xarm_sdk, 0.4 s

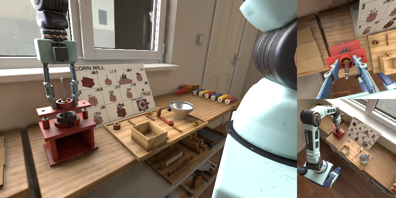R 568 66 184, 0 -1 -100, -28 -96 1, 48. Base. Camera 101 312 358, 49 -81 -32, -84 -53 5
arm.set_servo_cartesian([568.4, 66.2, 184.5, 179.6, -0.4, -16.0])
arm.set_gripper_position(298)
base.move(0.0, 0.0, 0.0)

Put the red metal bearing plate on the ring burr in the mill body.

arm.set_servo_cartesian([567.3, 65.2, 179.6, 179.6, -0.4, -16.0])
arm.set_gripper_position(239)
base.move(-0.1, -0.2, 0.0)
